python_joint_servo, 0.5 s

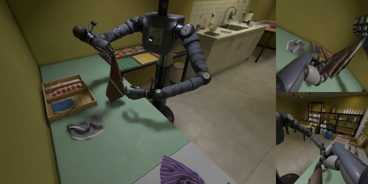R joints 70 24 -44 70 118 -99 -28, 506 -67 397, -53 24 -81, 6 97 25, 0, tips 10 53 122, 20 43 123, 3 56 129, -12 47 122, -28 49 109. L joints 33 44 -57 89 141 -35 -13, 493 52 181, -35 -91 -21, -93 36 0, 22, tips 15 -31 124, 21 -67 125, 4 -67 125, -13 -68 122, -28 -70 109. Torso joints 786. Base. Camera 1059 566 732, -63 -48 -61, -62 78 2
right.servo_j([1.222, 0.415, -0.766, 1.226, 2.057, -1.734, -0.481])
right.gripper.move(0.000)
right.move_thumb(0.010, 0.053, 0.122)
right.move_index(0.020, 0.043, 0.123)
right.move_middle(0.003, 0.056, 0.129)
right.move_ring(-0.012, 0.047, 0.122)
right.move_little(-0.028, 0.049, 0.109)
left.servo_j([0.573, 0.761, -0.990, 1.555, 2.457, -0.619, -0.226])
left.gripper.move(0.022)
left.move_thumb(0.015, -0.031, 0.124)
left.move_index(0.021, -0.067, 0.125)
left.move_middle(0.004, -0.067, 0.125)
left.move_ring(-0.013, -0.068, 0.122)
left.move_little(-0.028, -0.070, 0.109)
torso.move(0.786)
base.move(0.000, 0.000, 0.000)

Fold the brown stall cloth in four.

right.servo_j([1.222, 0.415, -0.766, 1.227, 2.057, -1.734, -0.481])
right.move_thumb(0.018, 0.072, 0.112)
right.move_index(0.019, 0.034, 0.118)
right.move_middle(0.005, 0.042, 0.121)
right.move_little(-0.027, 0.049, 0.109)
left.servo_j([0.403, 0.835, -0.966, 1.818, 2.414, -0.223, -0.206])
left.gripper.move(0.026)
left.move_thumb(0.015, -0.027, 0.125)
left.move_index(0.021, -0.068, 0.125)
left.move_middle(0.004, -0.068, 0.125)
left.move_little(-0.028, -0.069, 0.109)
